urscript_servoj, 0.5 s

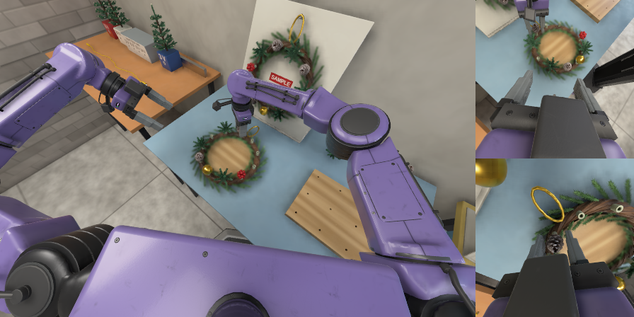R joints 100 -5 68 53 -39 -95 148, 566 56 59, -1 -1 -100, -91 -42 2, 43. L joints 115 82 74 102 -14 -97 -39, 462 297 206, 2 -71 -71, -100 -3 1, 84. Torso joints 630. Base. Camera 117 9 571, 51 7 -86, 13 -99 0
servoj([1.7425, -0.0866, 1.1921, 0.9308, -0.6866, -1.6526, 2.5819]) # right
rq_move(139) # right
servoj([1.9998, 1.4276, 1.2932, 1.7782, -0.2423, -1.6854, -0.6884]) # left
rq_move(27) # left
set_torso([0.630])
set_base([0.000, 0.000, 0.0000])

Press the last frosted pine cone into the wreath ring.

servoj([1.8184, -0.0778, 1.2100, 0.9379, -0.6059, -1.7282, 2.6080]) # right
servoj([1.9992, 1.4285, 1.2928, 1.7792, -0.2433, -1.6842, -0.6897]) # left
set_base([0.000, 0.000, -0.0002])
